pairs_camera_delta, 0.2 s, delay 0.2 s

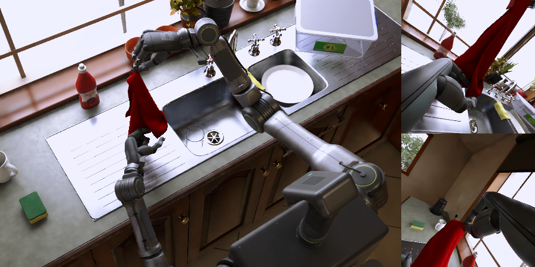R -199 -204 1508, -65 56 51, -72 -25 -64, 0, tips 16 47 148, 20 61 149, 8 53 75, -12 52 66, -26 50 60. L -159 5 1698, 65 -41 63, 71 62 -33, 21, tips 18 -28 148, 18 -83 149, 7 -52 89, -12 -48 79, -26 -46 71. Camera 1675, 4 -59 -81

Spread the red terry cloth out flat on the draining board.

R: position x=+0 y=+0 z=+0 rotation rx=+0.1 ry=+0.0 rz=+0.0 thumb thumb_x=+8 thumb_y=+40 thumb_z=-20 index index_x=+9 index_y=-39 index_z=-23 middle middle_x=+0 middle_y=+0 middle_z=+0 ring ring_x=+0 ring_y=+0 ring_z=+0 little little_x=+0 little_y=+0 little_z=+0 | L: position x=+1 y=+0 z=+0 rotation rx=+0.0 ry=+0.1 rz=+0.0 grip=-9 thumb thumb_x=+0 thumb_y=-6 thumb_z=+0 index index_x=+0 index_y=+9 index_z=+0 middle middle_x=+0 middle_y=+0 middle_z=+0 ring ring_x=-1 ring_y=+0 ring_z=+0 little little_x=+0 little_y=+0 little_z=+0
